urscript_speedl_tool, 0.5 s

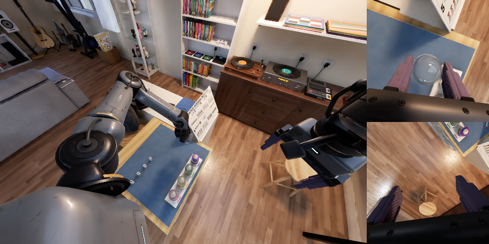R 253 311 97, 0 100 0, -42 0 91, 94. L 22 767 408, 14 95 29, 92 -1 -40, 51. Base. Camera 1735, 0 81 58, 100 0 0

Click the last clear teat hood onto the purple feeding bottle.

speedl(in_tool([0.000, 0.000, 0.000, 0.00, 0.00, 0.00]), a=5) # right
rq_move(0) # right
speedl(in_tool([-0.104, 0.170, -0.038, 0.01, -0.05, 0.01]), a=5) # left
rq_move(141) # left
set_base([0.000, 0.000, 0.000])
